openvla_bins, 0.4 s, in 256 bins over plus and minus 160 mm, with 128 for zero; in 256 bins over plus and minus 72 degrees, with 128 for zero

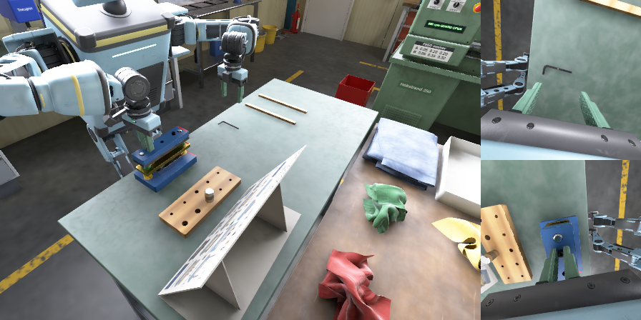R -291 -43 804, -4 74 67, -85 -38 37, 12. L -35 -262 1052, -5 74 67, 81 41 -41, 70. Base. Camera 660, 4 -74 -67

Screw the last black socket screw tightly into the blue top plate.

128 128 128 132 62 69 62 128 128 128 128 128 128 162 128 128 128
